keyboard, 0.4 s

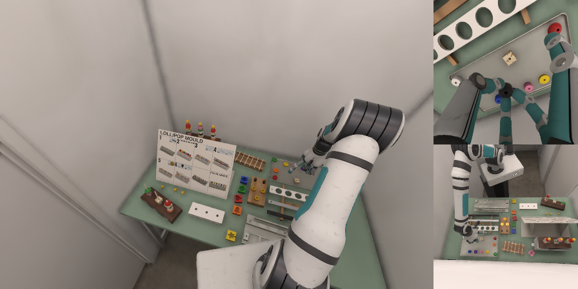R 475 759 557, 2 100 5, 16 -5 99, 19, tips 0 -16 146, 89 -29 145, 11 15 146, -11 15 146, -89 -29 145. Base. Camera 878, 0 72 70, 100 0 0

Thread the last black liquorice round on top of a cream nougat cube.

> a88 r16 s35 q4 x15
